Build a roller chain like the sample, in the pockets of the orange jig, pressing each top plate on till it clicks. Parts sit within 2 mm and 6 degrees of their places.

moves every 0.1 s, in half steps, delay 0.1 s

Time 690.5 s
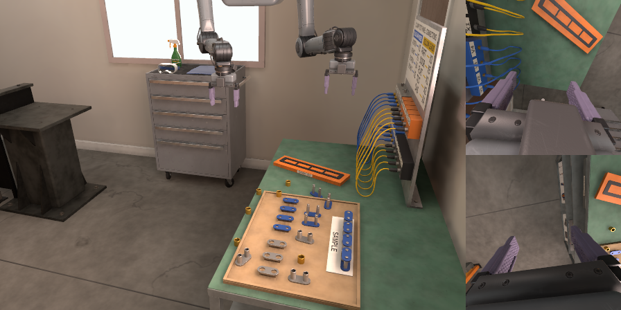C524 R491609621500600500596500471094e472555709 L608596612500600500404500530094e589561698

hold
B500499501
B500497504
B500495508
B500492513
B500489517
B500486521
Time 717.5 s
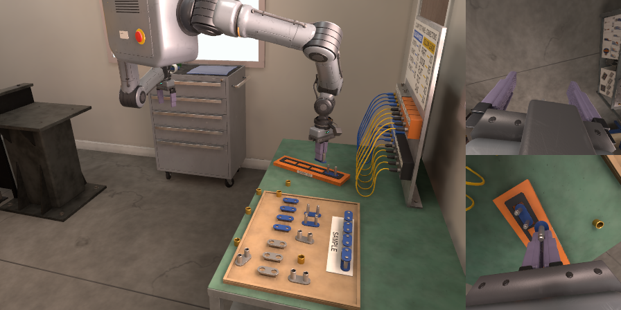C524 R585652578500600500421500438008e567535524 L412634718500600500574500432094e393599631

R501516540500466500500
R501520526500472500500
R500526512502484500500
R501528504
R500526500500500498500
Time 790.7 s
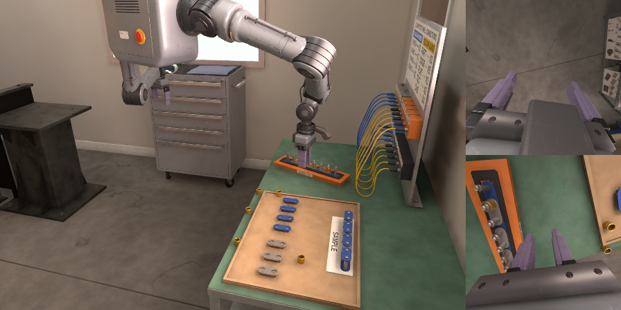C524 R562653563501600500448501414032e557541501 L403634726500600500574500432094e393598638

R408504460500488502500
R408506460500488502500
R408510460500488500500
R412516463500488500500
R419524466500488500500
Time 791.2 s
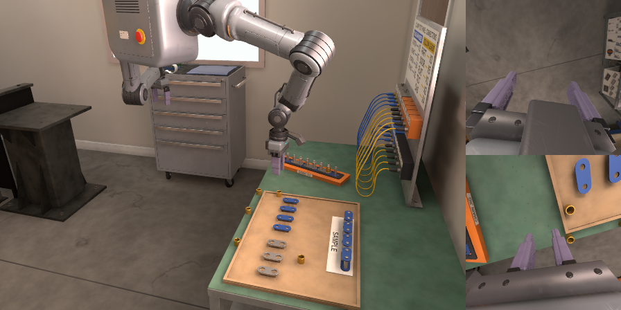C524 R538655553501600500458500409032e554538495 L403634726500600500574500432094e393598638

R434530471500488500500
R452534480500488500500
R476532488500490500500
R489526496500492502500
R498514498
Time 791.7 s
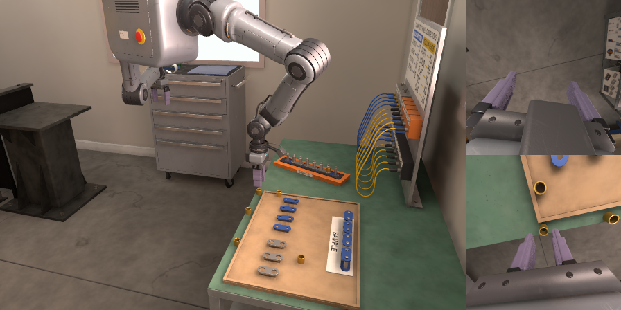C524 R523663546501600500468500405032e551543493 L403634726500600500574500432094e393598638

hold
hold
R500512500
R502524502
R500528502
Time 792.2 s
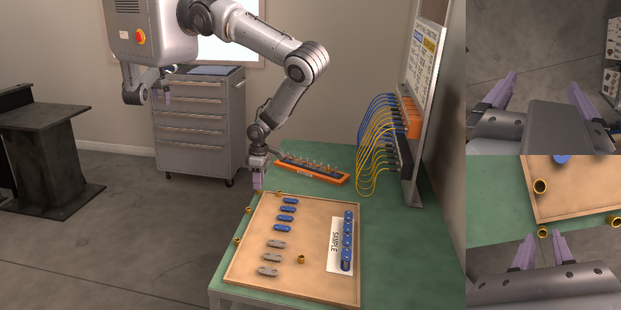C524 R522666546500600500469500405032e550545494 L403634726500600500574500432094e393598638

R500524500
R500518500
R502512500
R500506500
R500502500
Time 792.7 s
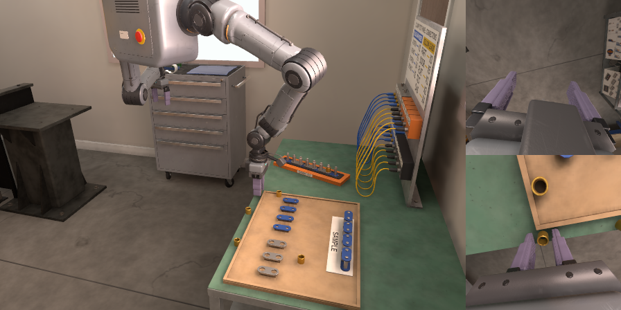C524 R523672546500600500469500405032e549548495 L403634726500600500574500432094e393598638

hold
R500500500500500500468
hold
hold
hold
hold
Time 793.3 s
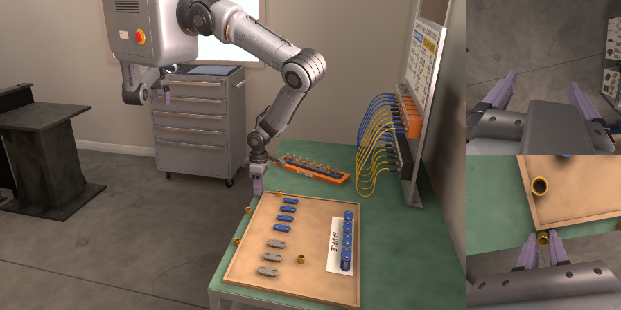C524 R522672546500600500469500405019e549549495 L403634726500600500574500432094e393598638

hold
R500498500
R500492500
R502482500
R502472500
R500466500
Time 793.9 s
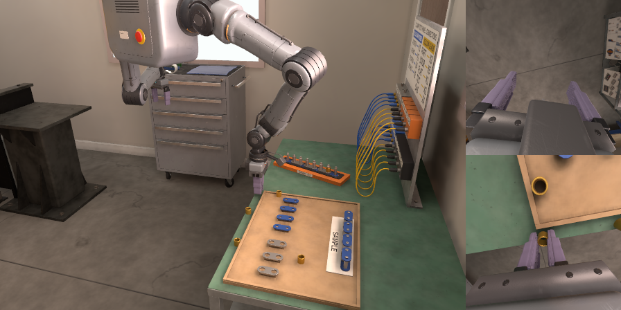C524 R522670546500600500469500405018e550547495 L403634726500600500574500432094e393598638

R498470502
R500478500
R500488500
hold
hold
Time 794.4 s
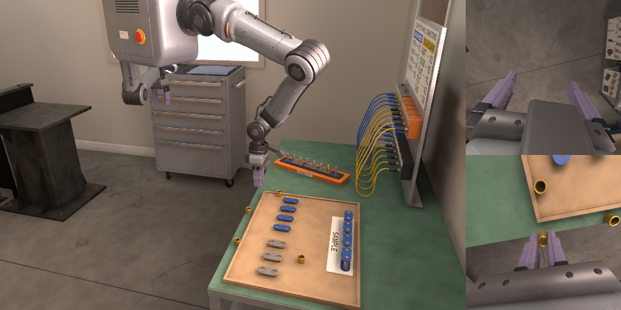C524 R522663546500600500469500405018e551543493 L403634726500600500574500432094e393598638

R507482503500504498500
R516462509500508500500
R538452522500510500500
R561454532500510500500
R574464542498512500500
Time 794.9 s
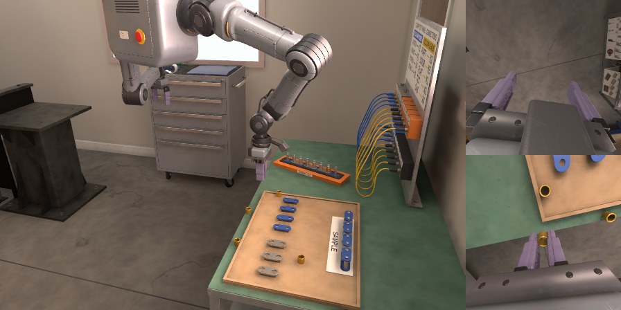C524 R527656548501600500465501406018e552539492 L403634726500600500574500432094e393598638

R585476546498512500500e519498525
R588486549500512500500
R588492549500512500500
R586496550500512500500
R588498551500512500500
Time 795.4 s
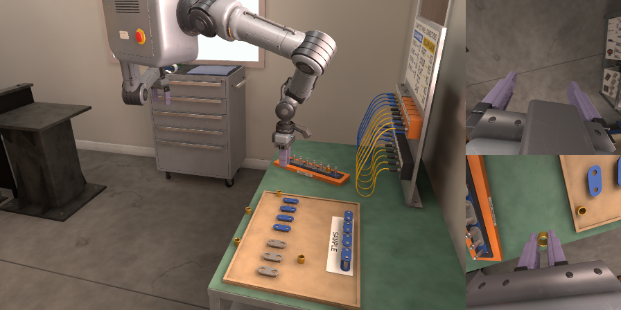C524 R550650561500600500454500411018e556539499 L403634726500600500574500432094e393598638

R590500549500512500500
R588502547500512500500
R586504548500512498500
R579506547500514498500
R568510539500514500500
